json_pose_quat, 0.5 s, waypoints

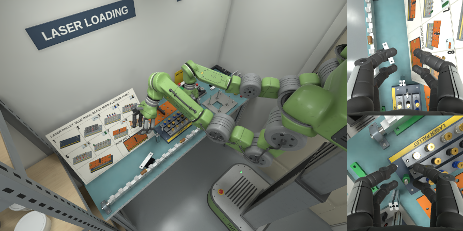R 530 168 59, -23 14 -96, 47 88 1, 29, tips 19 -22 147, 18 22 146, -18 23 146, -18 -23 146. L 532 494 170, 3 50 -87, 100 -7 0, 30, tips 18 23 146, 18 -23 146, -18 -23 146, -18 23 147. Base. Camera 61 685 874, 48 -40 -78, -64 -77 0
{"right": {"position": [0.530, 0.168, 0.059], "rotation": [0.131, -0.240, -0.961, -0.038], "gripper": 0.029, "thumb": [0.019, -0.022, 0.147], "index": [0.018, 0.022, 0.146], "middle": [-0.018, 0.023, 0.146], "ring": [-0.018, -0.023, 0.146]}, "left": {"position": [0.532, 0.494, 0.170], "rotation": [0.177, -0.709, -0.657, -0.188], "gripper": 0.030, "thumb": [0.018, 0.023, 0.146], "index": [0.018, -0.023, 0.146], "middle": [-0.018, -0.023, 0.146], "ring": [-0.018, 0.023, 0.147]}, "base": [0.000, 0.000, 0.000]}

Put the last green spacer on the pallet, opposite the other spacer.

{"right": {"position": [0.554, 0.033, 0.137], "rotation": [0.122, -0.479, -0.868, -0.053], "thumb": [0.019, -0.022, 0.146], "index": [0.018, 0.023, 0.146]}, "left": {"position": [0.532, 0.494, 0.167], "gripper": 0.029, "thumb": [0.018, 0.022, 0.146], "index": [0.018, -0.022, 0.146], "ring": [-0.018, 0.023, 0.146]}}
